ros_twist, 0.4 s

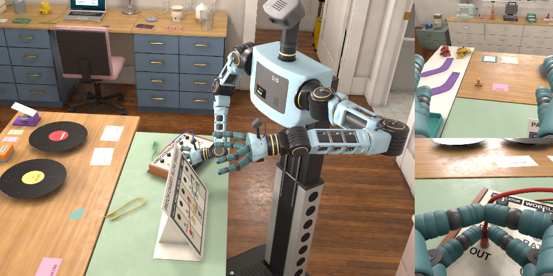R 341 -367 102, 79 -55 -26, -57 -82 0, 0, tips 19 -5 108, 19 6 108, -19 11 127, -19 -9 127. L 545 329 630, 88 -45 -15, -45 -89 0, 112, tips 19 66 131, 19 -66 131, -19 -66 131, -19 66 131. Base. Camera 1134 1234 1374, -44 -72 -54, -86 50 2

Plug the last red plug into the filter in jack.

right_twist: {linear: {x: 0.000, y: 0.000, z: 0.000}, angular: {x: 0.00, y: 0.00, z: 0.00}}
right_gripper: {position: 0.034}
right_thumb: {thumb_x: 0.000, thumb_y: -0.047, thumb_z: 0.010}
right_index: {index_x: 0.000, index_y: 0.052, index_z: 0.015}
right_middle: {middle_x: 0.000, middle_y: 0.038, middle_z: -0.027}
right_ring: {ring_x: 0.000, ring_y: -0.045, ring_z: -0.027}
left_twist: {linear: {x: 0.000, y: 0.000, z: 0.000}, angular: {x: 0.00, y: 0.00, z: 0.00}}
left_gripper: {position: 0.112}
left_thumb: {thumb_x: 0.000, thumb_y: 0.000, thumb_z: 0.000}
left_index: {index_x: 0.000, index_y: 0.000, index_z: 0.000}
left_middle: {middle_x: 0.000, middle_y: 0.000, middle_z: 0.000}
left_ring: {ring_x: 0.000, ring_y: 0.000, ring_z: 0.000}
cmd_vel: {linear: {x: 0.000, y: 0.000}, angular: {z: 0.000}}
